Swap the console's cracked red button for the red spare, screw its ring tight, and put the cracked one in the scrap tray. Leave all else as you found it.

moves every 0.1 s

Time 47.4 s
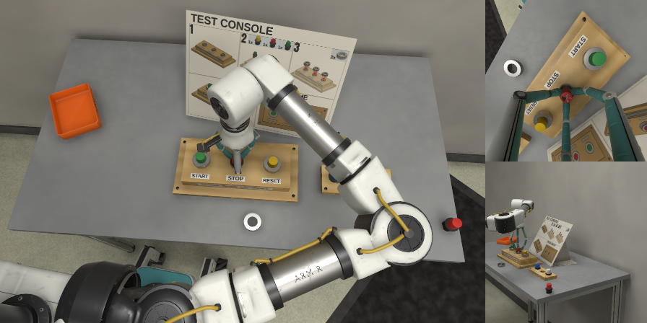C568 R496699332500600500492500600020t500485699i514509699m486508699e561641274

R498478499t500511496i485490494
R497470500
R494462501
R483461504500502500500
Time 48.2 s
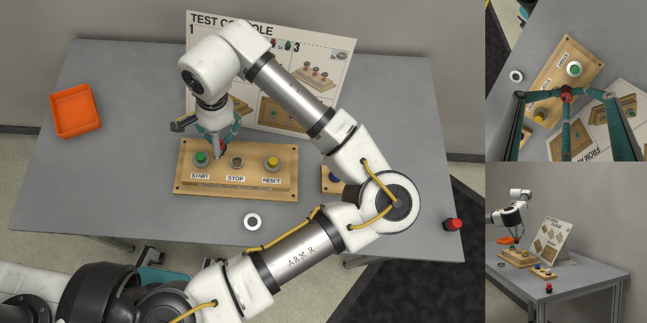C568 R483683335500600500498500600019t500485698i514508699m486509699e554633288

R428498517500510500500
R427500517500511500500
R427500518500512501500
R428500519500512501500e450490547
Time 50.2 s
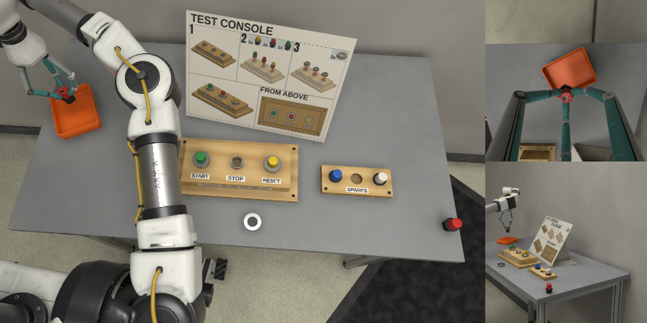C568 R379687375501600499557501582019t500485698i514509699m486508699e456626333

R481535508
R490529504
Rt500510497m516492493
hold
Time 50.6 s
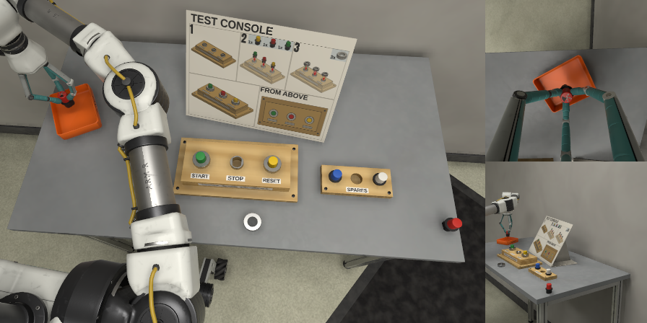C568 R374697377501600500558500581019t500485698i514508699m486508699e451631333

hold
hold
hold
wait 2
R501499498
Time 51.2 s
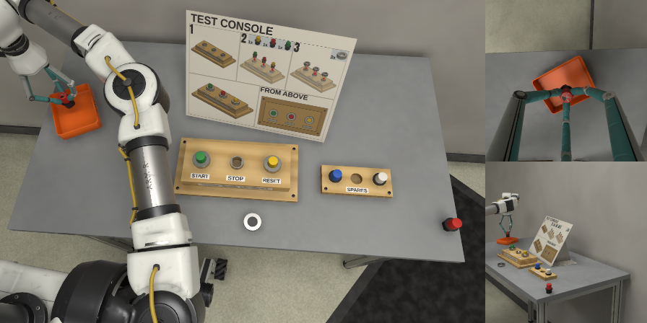C568 R374698377500600500558500581019t500485698i515508699m486508698e452631333

hold
hold
hold
Ri483491493m515492494
hold
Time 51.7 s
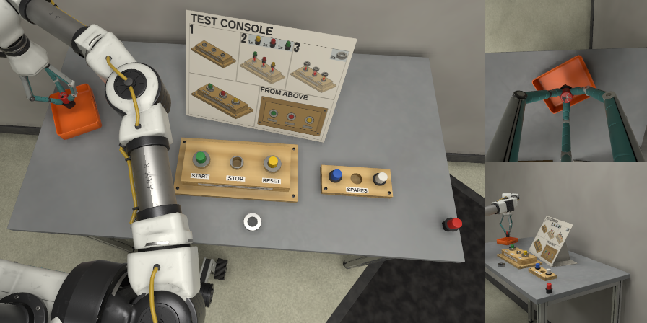C568 R374698377500600500558500581019t500485698i514508699m486508698e452631334

hold
R500510499
R500521499
R500529499
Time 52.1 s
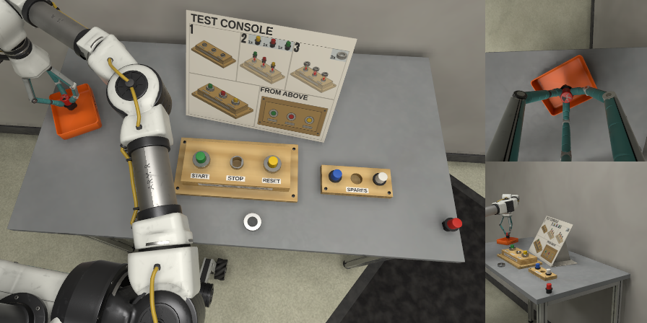C568 R374701377500600500558500581019t500485698i514508699m486508698e452633334

R500529499
R500524499
R499517499
R499510499
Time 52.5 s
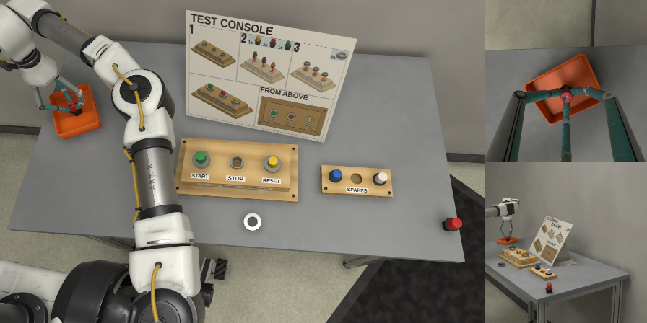C568 R374709377500600500558500581019t500485698i514508699m486508698e453637334

hold
hold
hold
R500500499
Rt500507498i487493495m512494496
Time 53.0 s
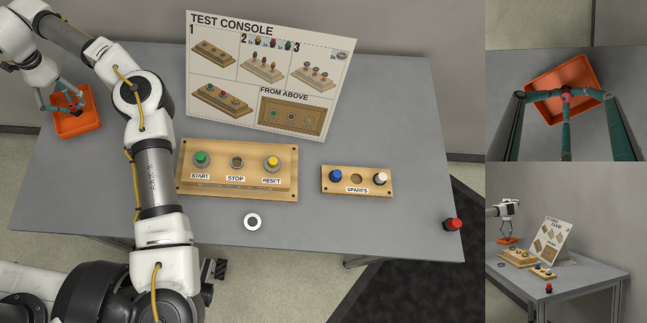C568 R374709377500600500558500581019t500485698i514508699m486508698e453638334

Rt500503500i496498499m504498499
Rt500499500i501500500m499500500
Rt500499500i501501500m499501500
Rt500498500i501501500m499501500
Rt500498500i502501500m498501500
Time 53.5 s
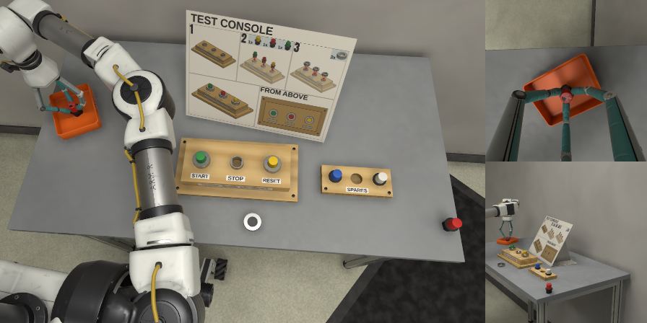C568 R374710377500600500558500581024t500482699i516509699m484509699e453638334

Rt500494500i505503500m495503500
Rt500491500i508504500m492504500
Rt500492501m493504501
Ri504502501
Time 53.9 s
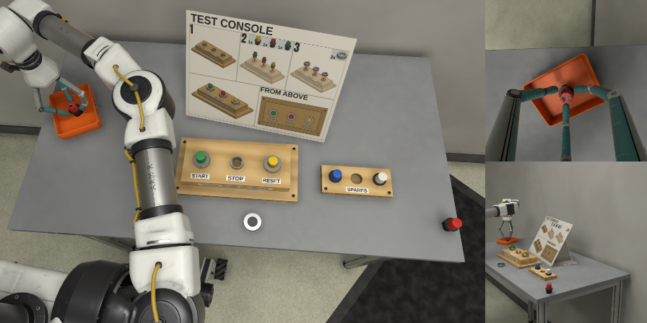C568 R374710377500600500558500581038t500474699i522513699m478513699e453638334

Rt500498500
R500498499t500499500
R500496499
R500488499
R499478499
